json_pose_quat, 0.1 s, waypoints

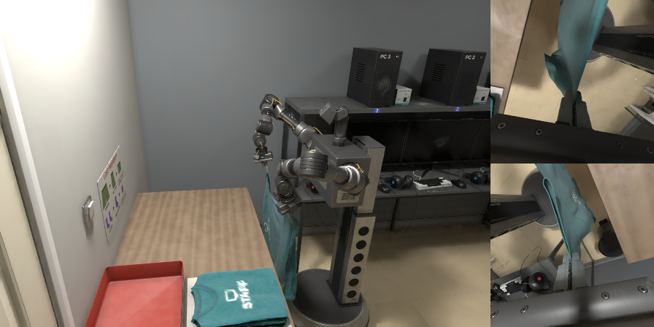R 365 -262 216, -25 0 -97, 93 -27 -24, 3. L 331 237 181, -32 0 -95, -93 -22 31, 3. Base. Camera 759 1501 1025, -14 -91 -39, -99 14 2
{"right": {"position": [0.365, -0.262, 0.216], "rotation": [0.076, -0.792, -0.597, 0.100], "gripper": 0.003}, "left": {"position": [0.331, 0.237, 0.181], "rotation": [0.101, 0.772, -0.616, -0.123], "gripper": 0.003}, "base": [0.000, 0.000, 0.000]}

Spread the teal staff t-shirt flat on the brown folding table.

{"right": {"position": [0.396, -0.265, 0.163], "rotation": [0.074, -0.784, -0.608, 0.097], "gripper": 0.000}, "left": {"position": [0.361, 0.232, 0.130], "rotation": [0.103, 0.756, -0.636, -0.116], "gripper": 0.000}, "base": [0.000, 0.000, -0.001]}
